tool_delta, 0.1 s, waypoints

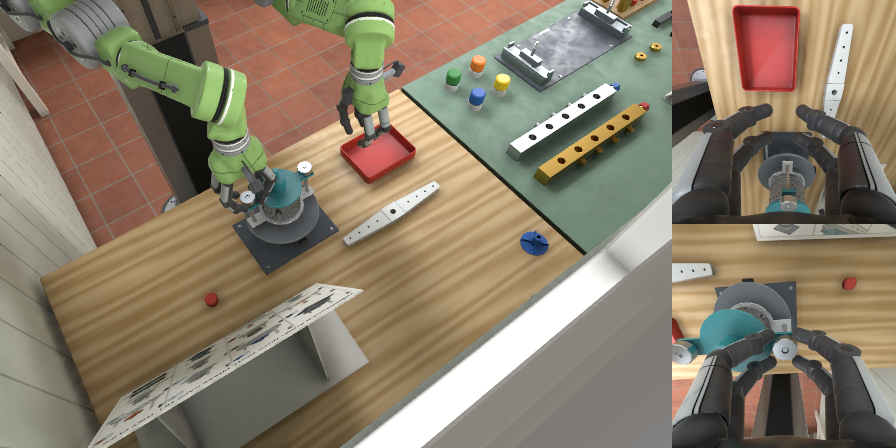R -169 721 501, 0 100 0, -84 0 -54, 19, tips 18 -17 147, 18 17 147, -18 17 147, -18 -17 147. L 52 730 669, 0 100 0, 57 0 -82, 25, tips 18 20 147, 18 -21 147, -18 -21 147, -18 20 147. Base. Camera 901, 0 85 52, 100 0 0

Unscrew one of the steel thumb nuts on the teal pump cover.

R501501501500500612499t500501500i500500500m500499500r500501500 L500500500499500499501t500500500i500500500m500500500r500500500 B500499500
